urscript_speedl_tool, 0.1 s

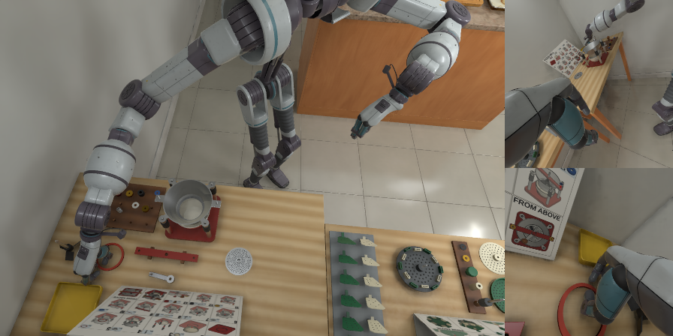R -502 1114 218, 0 100 -1, -47 -1 -88, 9, tips 24 38 133, 26 79 135, 8 55 93. L 435 887 674, -3 100 1, 79 2 61, 23, tips 21 -28 153, 22 -88 154, 9 -54 93. Base. Camera 1113, 3 87 50, 100 -3 0

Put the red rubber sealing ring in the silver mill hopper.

speedl(in_tool([0.000, 0.000, 0.000, 0.00, 0.00, 0.00]), a=5) # right
rq_move(243) # right
set_thumb([0.001, 0.029, 0.005]) # right
set_index([0.001, -0.032, -0.003]) # right
set_middle([0.000, 0.000, 0.000]) # right
speedl(in_tool([0.000, 0.000, 0.000, 0.00, 0.00, 0.00]), a=5) # left
rq_move(205) # left
set_thumb([0.000, 0.000, 0.000]) # left
set_index([0.000, 0.000, 0.000]) # left
set_middle([0.000, 0.000, 0.000]) # left
set_base([0.000, 0.000, 0.00])
